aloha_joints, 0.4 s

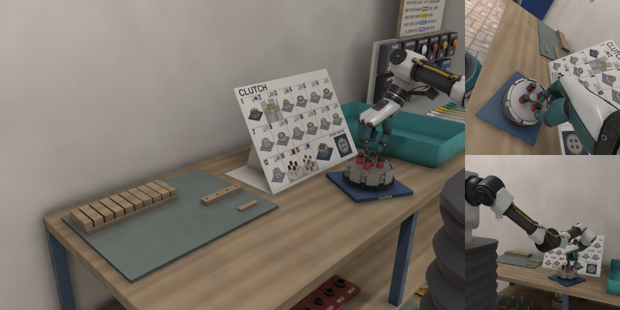R joints 34 34 63 65 -92 -75, 504 -413 100, 0 0 -100, 43 90 0, 10, tips 15 29 125, 15 64 125, 6 43 74, -10 40 66, -21 39 59. Torso joints 439. Base. Camera -14 593 512, 68 -63 -37, -68 -73 -1
[0.596, 0.600, 1.103, 1.128, -1.613, -1.310, 0.10, 0.015, 0.029, 0.125, 0.015, 0.064, 0.125, 0.006, 0.043, 0.074, -0.010, 0.040, 0.066, -0.021, 0.039, 0.059, 0.439, 0.000, 0.000, 0.000]

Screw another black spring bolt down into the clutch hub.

[0.526, 0.621, 1.199, 1.137, -1.527, -1.151, 0.00, 0.015, 0.035, 0.125, 0.016, 0.057, 0.126, 0.006, 0.043, 0.074, -0.010, 0.040, 0.066, -0.021, 0.039, 0.059, 0.439, 0.000, 0.000, 0.000]
